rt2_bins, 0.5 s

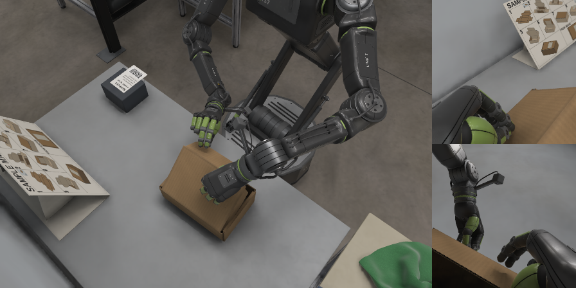R 568 152 927, 83 50 -25, 21 13 97, 41, tips 15 19 124, 24 75 125, 6 75 125, -10 40 66, -22 39 60. L 643 258 943, -5 -35 -94, -97 25 -4, 0, tips 15 -49 122, 22 -53 126, 5 -50 125, -12 -50 121, -28 -53 109. Base. Camera 904 573 1801, -35 -39 -85, -72 70 -2

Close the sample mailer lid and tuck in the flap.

0 124 129 142 123 140 128 145 128 128 128 128 128 128 128 128 128 128 128 128 128 128 128 125 128 125 128 128 128 255 128 128 128 128 128 128 128 128 128 128 128 128 128 128 128 128 128 128
